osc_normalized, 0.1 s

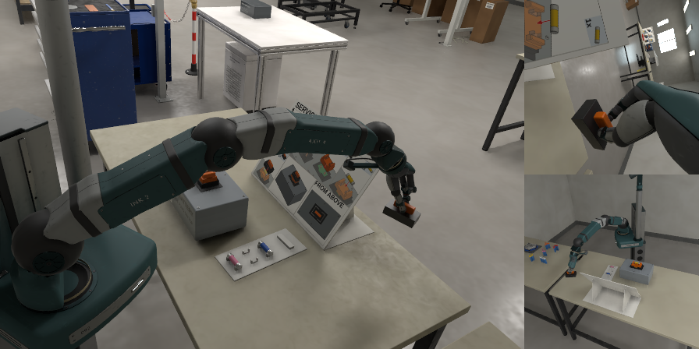R 564 611 209, 42 -7 -90, 16 99 0, 4, tips 15 31 125, 16 56 126, 6 44 67. Base. Camera 625 -342 816, -37 76 -54, 87 49 9

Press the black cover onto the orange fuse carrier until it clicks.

[-0.012, 0.011, 0.035, 0.000, 0.000, 0.000, 1.00, 0.000, 0.000, 0.000, 0.000, 0.000, 0.000, 0.000, 0.000, 0.000, 0.000, 0.000, 0.000]
